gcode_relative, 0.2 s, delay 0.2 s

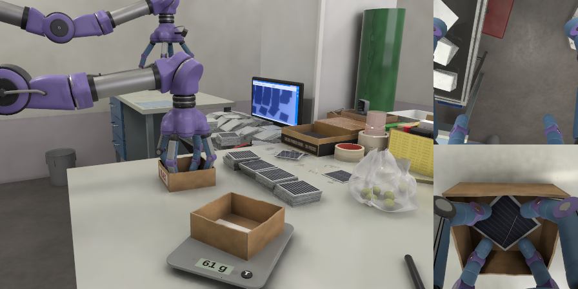R 699 -240 26, 0 0 -100, 74 -67 0, 63, tips 0 -41 178, 42 0 179, 0 41 179, -42 -1 178. L 778 305 260, 0 0 -100, -35 -94 0, 195, tips 0 110 179, 110 0 179, 0 -110 179, -110 0 179. Camera 464 -1159 361, 32 91 -26, 94 -33 0

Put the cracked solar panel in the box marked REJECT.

T1 G91 G1 X-0.5 Y0.2 Z16.1 A0.0 B0.0 C0.0 S68.9
